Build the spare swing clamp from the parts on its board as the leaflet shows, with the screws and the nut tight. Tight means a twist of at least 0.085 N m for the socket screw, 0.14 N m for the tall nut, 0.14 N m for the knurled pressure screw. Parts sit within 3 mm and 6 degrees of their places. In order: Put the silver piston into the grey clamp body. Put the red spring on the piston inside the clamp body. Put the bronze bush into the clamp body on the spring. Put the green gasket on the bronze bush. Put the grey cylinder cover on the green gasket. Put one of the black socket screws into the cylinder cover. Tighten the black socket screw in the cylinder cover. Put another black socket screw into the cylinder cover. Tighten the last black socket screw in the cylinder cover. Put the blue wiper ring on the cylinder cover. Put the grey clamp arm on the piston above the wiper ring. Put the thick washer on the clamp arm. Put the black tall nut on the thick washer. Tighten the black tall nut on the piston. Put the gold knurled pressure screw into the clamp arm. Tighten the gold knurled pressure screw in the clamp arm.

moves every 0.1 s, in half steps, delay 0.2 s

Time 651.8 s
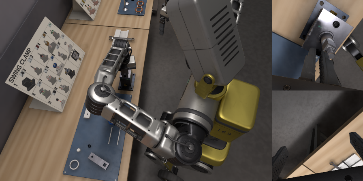C560 R537671445500600500435500424110e608630452 L480702390500600500600500493009e468632321

L495498503502616500500
L495498503502600500510e498506500
L498498502500518500508
L502500498500430500500
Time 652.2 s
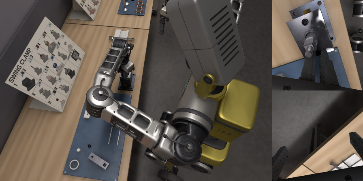C560 R537671445500600500435500424110e608630452 L479702391500600500562500421019e467635321

L505502497500390500500
L507500497500384500500
L506500499500384500500
L506500499500384500500e508480503
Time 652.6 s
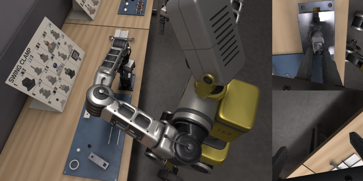C560 R537671445500600500435500424110e608630452 L480702390500600500598500478017e467633321

L506500501500384500500
L504500503500400500483
L500500502500482500500
L496500499500570500500
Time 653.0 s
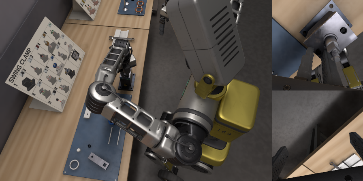C560 R537671445500600500435500424110e608630452 L481702391500600500582500558009e469629322

L494500499500608500500
L494500499500616500500
L494500501500618500500e494514497
L494500501500616500500
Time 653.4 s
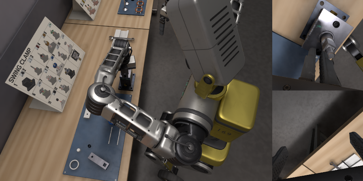C560 R537671445500600500435500424110e608630452 L480702390500600500600500493009e468632321

L495500503500616500500
L495500503500600500510
L498500502500518500508
L500500498500430500500e502486498
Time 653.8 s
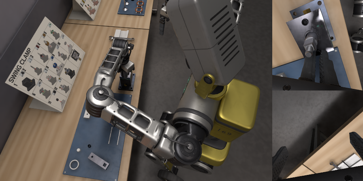C560 R537671445500600500435500424110e608630452 L479702391500600500562500421011e467636321

L505500497500390498500
L507500497500384498500
L506500499500384500500
L506500501500384500500
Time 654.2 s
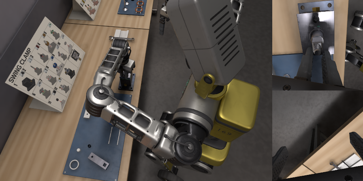C560 R537671445500600500435500424110e608630452 L480702390500600500598500478017e467633321

L506500501500384500500
L504500501500400500483e509480505
L500500500500482500500
L496500499500570500500
